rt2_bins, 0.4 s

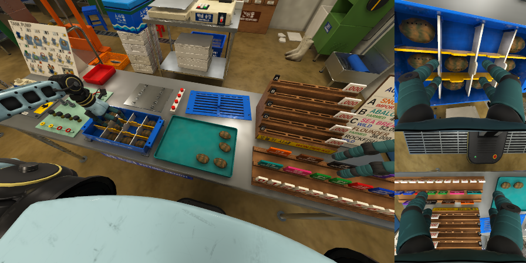R 283 -312 312, 0 0 -100, 0 100 0, 112, tips 19 -66 131, 19 66 131, -19 66 131, -19 -66 131. L 394 501 67, 9 -18 -98, 9 -98 19, 76, tips 19 46 131, 19 -46 132, -19 -45 131, -19 45 131. Base. Camera 125 18 573, 52 14 -84, 25 -97 0

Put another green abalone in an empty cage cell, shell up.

0 128 128 128 128 128 128 0 128 128 128 128 128 128 128 128 128 128 128 128 126 117 142 128 128 127 108 128 121 128 128 134 128 128 135 128 128 121 128 128 128 128
